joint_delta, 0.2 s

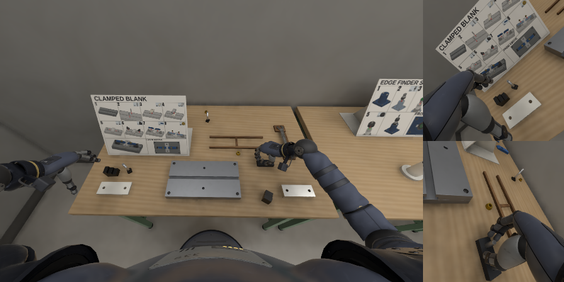R joints 8 41 -19 101 57 -59 -26, 481 -253 38, 0 0 -100, 72 69 0, 27, tips 15 25 125, 24 68 125, 6 68 126, -10 40 66, -21 39 59. L joints 43 112 -76 129 65 -21 27, 350 430 193, 0 0 -100, -98 18 0, 96, tips 15 12 123, 21 -106 124, 4 -106 125, -13 -107 122, -28 -104 102. Torso joints 840. Base. Camera 124 -1 683, 59 -1 -80, -1 -100 0

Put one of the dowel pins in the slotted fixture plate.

R500500500500500500500492t500507500i500497501m500494500r500500500l500500500 Lt500500500 B500500500
